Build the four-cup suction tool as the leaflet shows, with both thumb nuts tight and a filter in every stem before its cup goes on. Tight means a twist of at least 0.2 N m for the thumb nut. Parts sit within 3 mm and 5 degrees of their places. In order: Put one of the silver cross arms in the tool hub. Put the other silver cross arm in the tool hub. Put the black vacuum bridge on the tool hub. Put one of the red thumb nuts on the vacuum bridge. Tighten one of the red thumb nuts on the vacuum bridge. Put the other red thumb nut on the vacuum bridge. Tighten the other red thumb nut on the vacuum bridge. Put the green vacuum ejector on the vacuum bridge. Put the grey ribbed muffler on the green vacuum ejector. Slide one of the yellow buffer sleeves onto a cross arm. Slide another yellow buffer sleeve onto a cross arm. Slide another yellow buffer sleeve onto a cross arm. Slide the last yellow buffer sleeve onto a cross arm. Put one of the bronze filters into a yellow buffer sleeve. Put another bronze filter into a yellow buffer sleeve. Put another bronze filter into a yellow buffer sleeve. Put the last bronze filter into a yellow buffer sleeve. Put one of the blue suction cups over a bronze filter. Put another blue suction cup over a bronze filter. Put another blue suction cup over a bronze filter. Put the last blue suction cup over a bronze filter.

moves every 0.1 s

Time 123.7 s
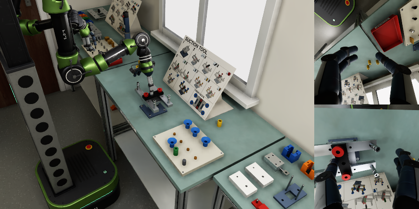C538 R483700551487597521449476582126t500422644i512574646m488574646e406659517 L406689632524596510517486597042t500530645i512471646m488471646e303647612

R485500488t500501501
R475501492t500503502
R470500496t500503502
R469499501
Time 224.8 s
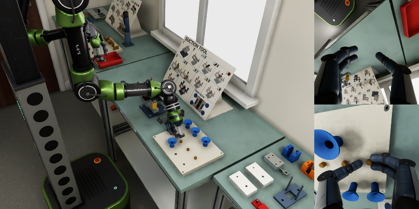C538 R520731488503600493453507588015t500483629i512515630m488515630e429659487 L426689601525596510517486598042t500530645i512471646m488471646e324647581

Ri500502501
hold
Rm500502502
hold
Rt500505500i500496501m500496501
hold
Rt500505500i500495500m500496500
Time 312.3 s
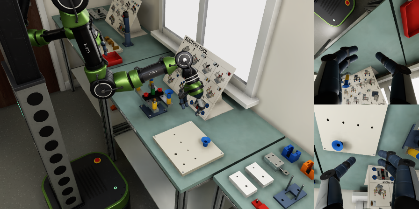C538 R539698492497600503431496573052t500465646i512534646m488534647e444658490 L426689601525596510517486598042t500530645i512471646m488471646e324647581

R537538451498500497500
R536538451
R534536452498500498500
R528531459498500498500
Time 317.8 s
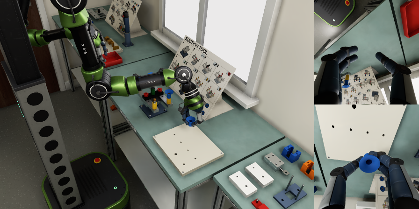C538 R536706486499600501431498572008t500489644i512513646m488514646e439658489 L426689601524596510517486598042t500530645i512471646m488471646e324647581

R446471540503500503500
R447471540503500503500i500480491m500479490
R448471540
R448471539502500503500
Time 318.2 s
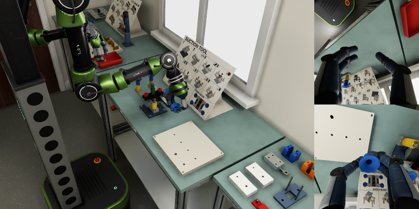C538 R520697499496600504431495572008t500489644i512513646m488513646e428659487 L426689601524596510517486598042t500530645i512471646m488471646e324647581

R448471538502500503500
R448473539
R450479538502500502500
R462495530502500502500
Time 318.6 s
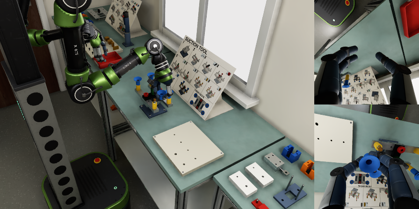C538 R504689512495600505431493572008t500489644i512513646m488513646e422658483 L426689601524596510517486598042t500530645i512471646m488471646e324647581

R474509519
R487514509
hold
hold
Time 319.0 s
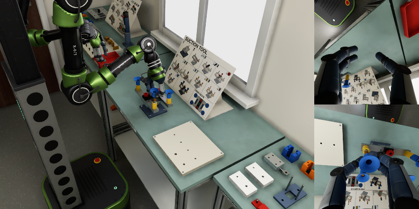C538 R497691517493600506431491572008t500489644i512513646m488513646e419658481 L426689601525596510517486598042t500530645i512471646m488471646e324647581

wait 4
Rt500521489
hold
hold
R500501499
R500504499500500499500
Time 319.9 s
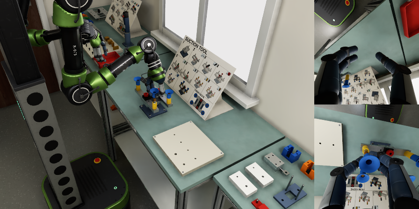C538 R497692517493600506431491572008t500489644i512513646m488513646e419658481 L426689601525596510517486598042t500530645i512471646m488471646e324647581

R501506498
R501508498500500498500
R501508498
R500508499
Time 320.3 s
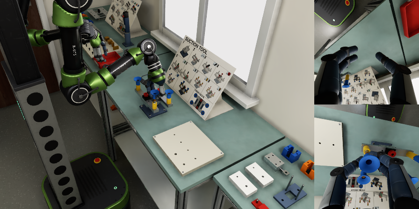C538 R498694516495600506431492572008t500489644i512513646m488513646e418658480 L426689601525596510517486598042t500530645i512471646m488471646e324647581

R499507499
R499507500
R500507500
R500508500
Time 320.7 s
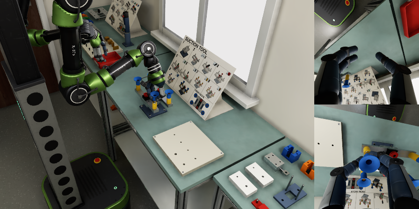C538 R498696516495600506431492572008t500489644i512513646m488513646e418657480 L426689601525596510517486598042t500530645i512471646m488471646e324647581

R500508499
R500507499
R500507499
R500509500
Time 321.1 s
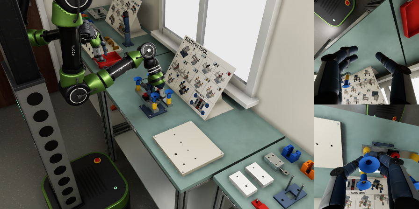C538 R498698516495600506431492572008t500489644i512513645m488513646e417657479 L426689601525596510517486598042t500530645i512471646m488471646e324647581

R500509500m500478489
R500509499
R500510499
R501511499
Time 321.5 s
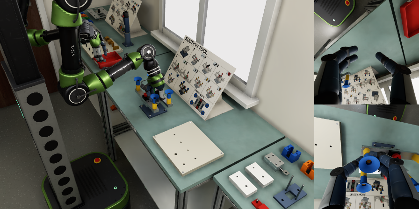C538 R498700516495600506431492572007t500489644i512513645m488513645e417657479 L426689601525596510517486598042t500530645i512471646m488471646e324647581

R501512499t500522489i500479490
R501500500
Rt500524486i500480491m500479491
R501500499
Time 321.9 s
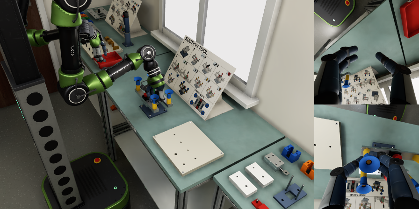C538 R498701516495600506431492572007t500489644i512513645m488513645e417657479 L426689601525596510517486598042t500530645i512471646m488471646e324647581

hold
hold
hold
Ri500479490m500478489
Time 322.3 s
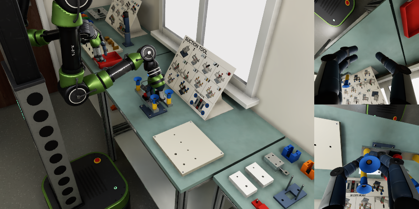C538 R498701516495600506431492572007t500489643i512513645m488514646e417657479 L426689601525596510517486598042t500530645i512471646m488471646e324647581

R501501500t500524486
R500502500
Rm500477489
Rt500525486i500478490
hold
hold
R500500500
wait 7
Rt500518491i500484493m500484493
R500501500t500505498i500495499m500495499
Rt500499500i500501500m500501500
R500502501t500498500i500502500m500502500
Rt500497500i500503500m500503500
Rt500496500i500504500m500504500
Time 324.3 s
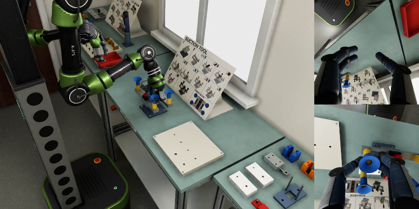C538 R498701517495600506431492572013t500486644i512516646m488516646e417657479 L426689601525596510517486598042t500530645i512471646m488471646e324647581

Rt500484501i500515500m500514500
Rt500480501i500522500m500517500
Rt500484501i500515500
hold
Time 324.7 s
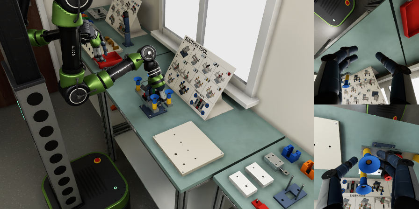C538 R498701517495600506431492572047t500468645i512534646m488531646e417657479 L426689601524596510517486598042t500530645i512471646m488471646e324647581

Ri500500501m500503500
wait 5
R500500499t500499501
hold
hold
R500500499
hold
hold
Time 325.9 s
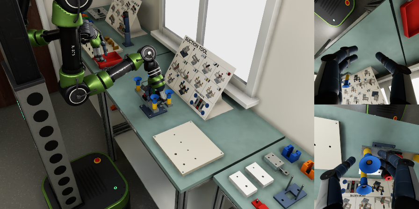C538 R498701516495600506431492572052t500465646i512534647m488534646e417657479 L426689601525596510517486598042t500530645i512471646m488471646e324647581

R500497499
R500486500
R500471500500501500500
R500452499499503497500
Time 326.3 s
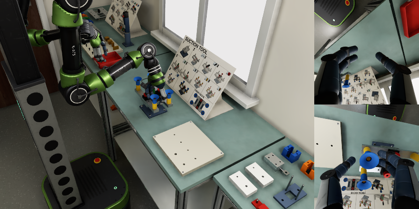C538 R498696516495600506431492572052t500465646i512534647m488534646e418657480 L426689601525596510517486598042t500530645i512471646m488471646e324647581

R500439495499506493500
R505433486498510489500
R512435476498513487500
R523448462497516487500
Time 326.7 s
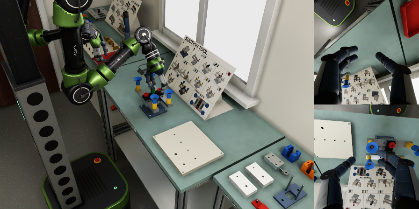C538 R500676512508600504439501579052t500465646i512534647m488534646e420658481 L426689601525596510517486598042t500530645i512471646m488471646e324647581

R532464451496518488500
R538481444496520488500
R541491441496520487500
R541496440497520485500
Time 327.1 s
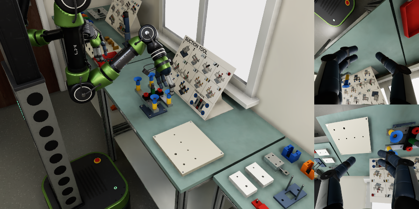C538 R512669495521598498458511590052t500465646i512534647m488534646e423658485 L426689601525596510517486598042t500530645i512471646m488471646e324647581

R540498439498520484500
R541498439499520483500
R542499439500519483500
R544499439500517483500
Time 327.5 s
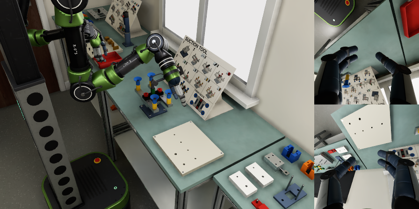C538 R525668475536593491480517597052t500465646i512534647m488534646e425659487 L426689601525596510517486598042t500530645i512471646m488471646e324647581

R545500440500515484500
R539500447501512487500
R531500458501509490500
R519499473
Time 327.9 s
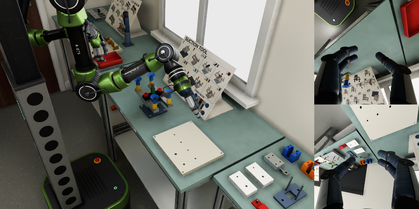C538 R537668459547587487495518598052t500465646i512534647m488534646e432659488 L426689601524596510517486598042t500530645i512471646m488471646e324647581

hold
hold
hold
hold
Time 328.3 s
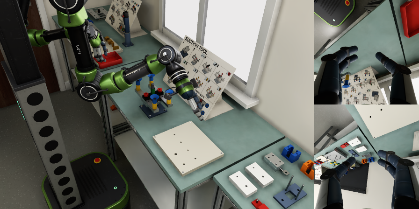C538 R539668457548587486497518598052t500465646i512534647m488534646e433659488 L426689601524596510517486598042t500530645i512471646m488471646e324647581

hold
hold
R499500499
hold
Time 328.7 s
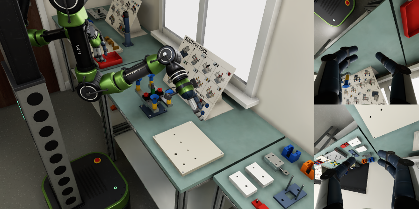C538 R539668456548587486497518598052t500465646i512534647m488534646e433659488 L426689601524596510517486598042t500530645i512471646m488471646e324647581

hold
hold
hold
hold
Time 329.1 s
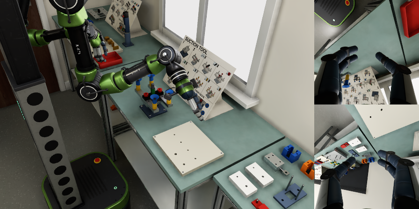C538 R539668456548587486497518598052t500465646i512534647m488534646e433659488 L426689601524596510517486598042t500530645i512471646m488471646e324647581

done
